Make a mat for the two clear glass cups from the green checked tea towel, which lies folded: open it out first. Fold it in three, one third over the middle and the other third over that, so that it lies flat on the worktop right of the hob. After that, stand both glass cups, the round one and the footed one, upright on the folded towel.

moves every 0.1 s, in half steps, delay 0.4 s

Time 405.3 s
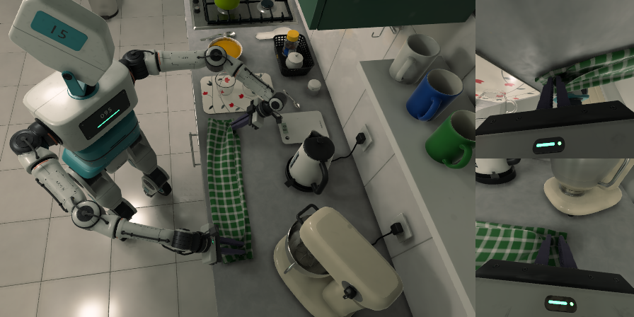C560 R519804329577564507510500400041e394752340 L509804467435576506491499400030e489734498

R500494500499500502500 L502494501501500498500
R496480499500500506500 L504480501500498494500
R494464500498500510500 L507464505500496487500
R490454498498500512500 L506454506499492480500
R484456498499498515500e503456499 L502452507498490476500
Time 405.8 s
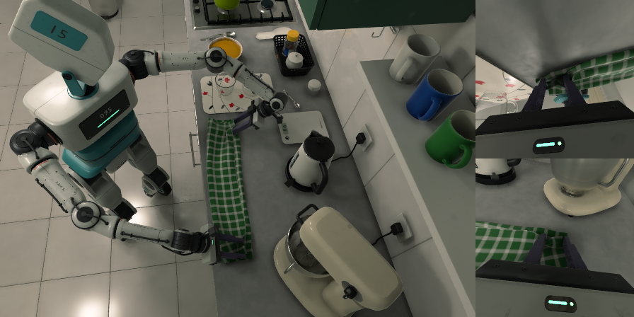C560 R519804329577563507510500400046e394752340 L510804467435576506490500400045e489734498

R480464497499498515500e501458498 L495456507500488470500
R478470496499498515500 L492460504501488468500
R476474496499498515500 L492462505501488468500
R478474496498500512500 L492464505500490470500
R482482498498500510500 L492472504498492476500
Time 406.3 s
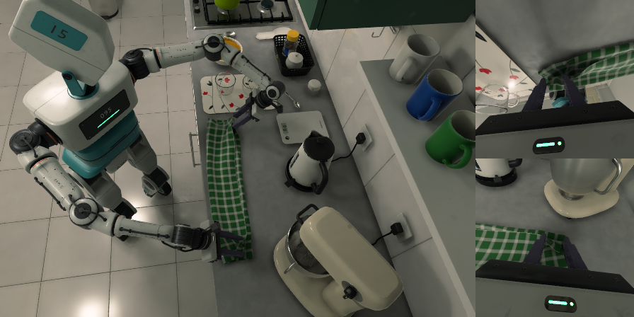C560 R516794329570571507510500401046e395742339 L510793469449586502497500400045e485724515

R488488498499498508500 L496482501499494485500
R496494499 L500492500500496494500
hold
L500500500500500500500
hold
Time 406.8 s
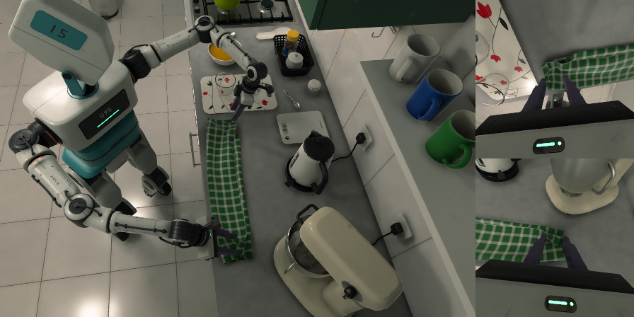C560 R510788328562578507511500401046e396736339 L508784470474597498507500400045e477722529

R500502500501502498489
R499504502500506494500
R497508503498508487479
R494514506499514480500
R492518510499518474468
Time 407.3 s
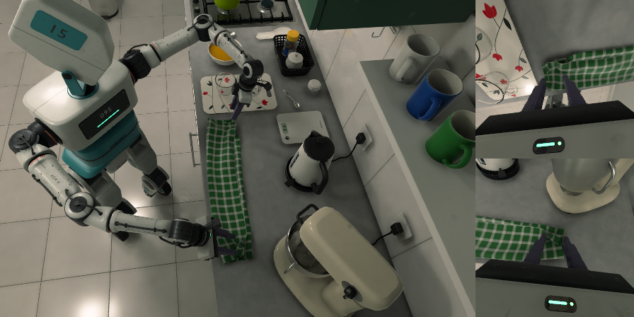C560 R510787328561579507512500401046e395736339 L508784470476597498508500400045e477722530

R493520514500518470500
R492520516500518470493
R492520516499518472500
R492516516501516473500
R495506509501510481500
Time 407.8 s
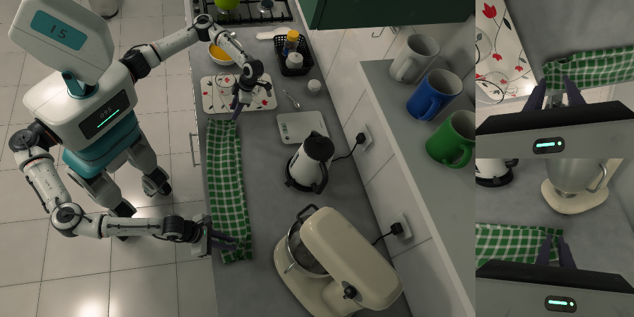C560 R509791329574567497499497400014e383739329 L508784470476597498508500400045e477722530

R500500500499504491500e489550502
R503498499e491558507
Re491558512 Le498494499
Re493554514
Re496552518
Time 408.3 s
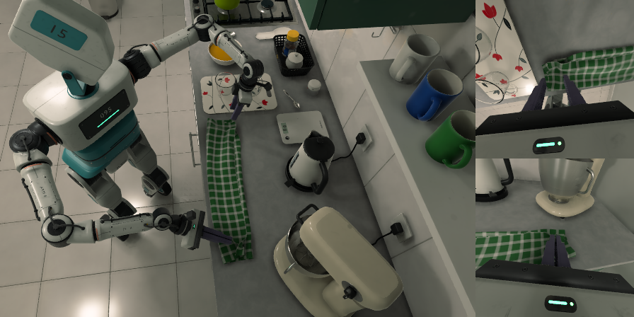C560 R507794333586549487486499401003e377751326 L508784470476597498508500400045e477722530

R500500500e497552520
Re499554525
Re502552529
Re504550531
Re506548536
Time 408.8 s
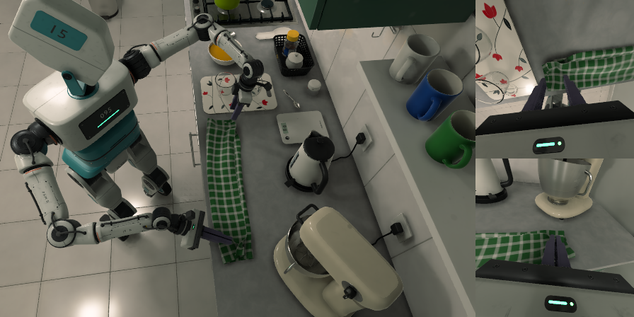C560 R507794333586549487486499401003e375765330 L508784470476597498508500400045e477721530

R500502500501502498495e503548537
R499510504500508489500e493552536
R500520506498512482500e483552534
R505528504499510485500e490536528
R513532500
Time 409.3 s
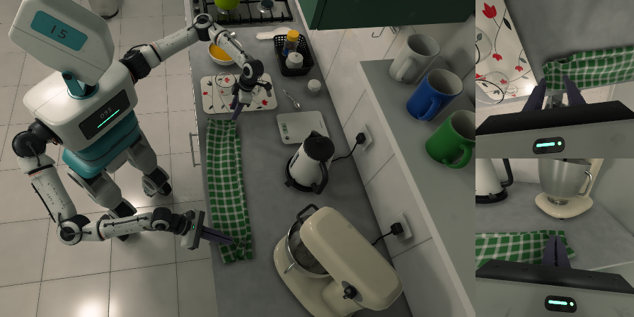C560 R507794333586549487486499401003e376779339 L508783470476597498508500400045e477721530

R521528495
R528518493
R531508492
R531504490
R531502490
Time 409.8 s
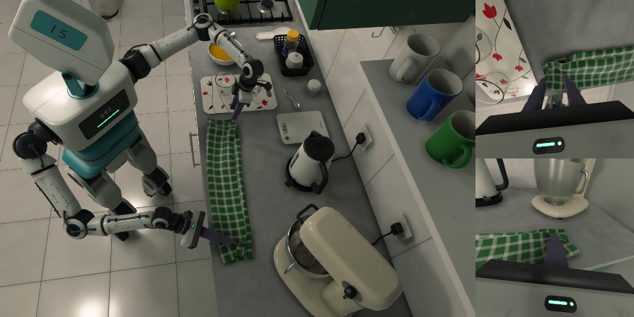C560 R509801333589541481479500402000e375786346 L508784470476597498508500400045e477721530

R533502491
R531502490
R530502488
R523502478
R516502474
